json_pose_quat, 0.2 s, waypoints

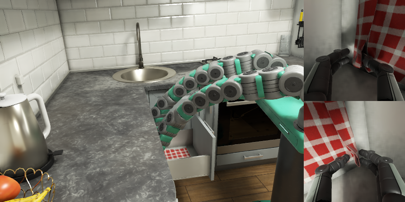R 854 -268 434, 41 9 -91, 91 3 42, 22, tips 0 -20 145, 12 19 146, -12 19 146. L 805 -55 434, 49 12 -87, -83 -25 -50, 22, tips 0 20 145, 12 -19 146, -12 -19 146. Camera 598 1085 1324, 11 -93 -36, -99 -9 -6
{"right": {"position": [0.854, -0.268, 0.434], "rotation": [0.121, 0.672, 0.708, 0.181], "gripper": 0.022, "thumb": [0.000, -0.020, 0.145], "index": [0.012, 0.019, 0.146], "middle": [-0.012, 0.019, 0.146]}, "left": {"position": [0.805, -0.055, 0.434], "rotation": [0.199, -0.774, 0.578, -0.166], "gripper": 0.022, "thumb": [0.000, 0.020, 0.145], "index": [0.012, -0.019, 0.146], "middle": [-0.012, -0.019, 0.146]}}

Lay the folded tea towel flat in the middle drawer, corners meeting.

{"right": {"position": [0.859, -0.267, 0.433], "gripper": 0.023, "index": [0.012, 0.020, 0.146], "middle": [-0.012, 0.019, 0.147]}, "left": {"position": [0.811, -0.054, 0.433], "gripper": 0.023, "index": [0.012, -0.020, 0.147], "middle": [-0.012, -0.020, 0.146]}}
